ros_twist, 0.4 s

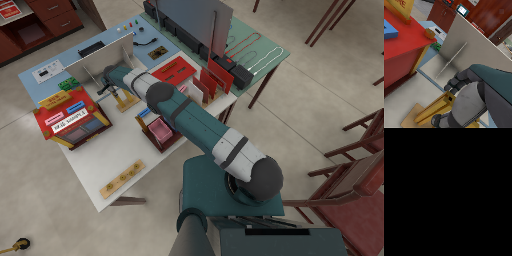R 557 611 959, -6 6 -100, 73 68 0, 52, tips 15 14 124, 21 80 125, 4 81 125. Base. Head 0 66. Camera 0 173 1717, 41 0 -91, 0 -100 0

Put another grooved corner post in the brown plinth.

twist: {linear: {x: 0.000, y: 0.001, z: -0.001}, angular: {x: 0.01, y: 0.01, z: 0.01}}
gripper: {position: 0.036}
thumb: {thumb_x: 0.000, thumb_y: 0.020, thumb_z: 0.000}
index: {index_x: 0.000, index_y: -0.022, index_z: 0.000}
middle: {middle_x: 0.000, middle_y: -0.022, middle_z: 0.000}
cmd_vel: {linear: {x: 0.000, y: 0.000}, angular: {z: 0.000}}
head: {pan: 0.00, tilt: 0.00}
